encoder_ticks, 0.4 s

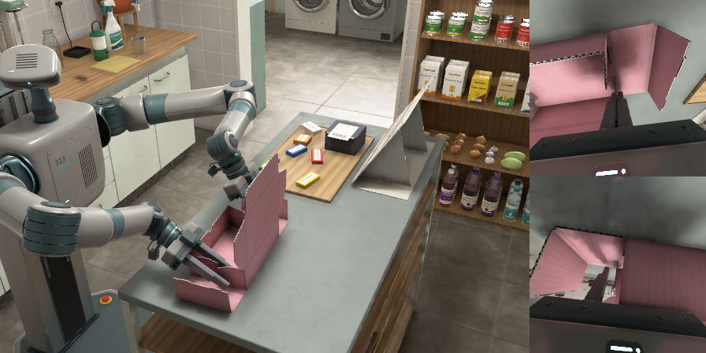R joints 109 27 -124 128 -154 79 -62, 676 -110 29, 86 3 -50, -4 100 0, 40. L joints 97 33 -91 111 -113 85 -99, 677 129 44, 49 1 -87, -3 100 0, 2. Torso joints 586. Base. Camera 1211 -1044 992, -35 77 -52, 91 41 -1
3287,2357,632,3505,297,2942,1346,40,3151,2427,1011,3314,764,3018,918,2,586,0,0,2048

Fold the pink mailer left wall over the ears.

3287,2358,632,3505,298,2941,1346,0,3152,2426,1010,3313,767,3019,914,0,586,0,0,2048
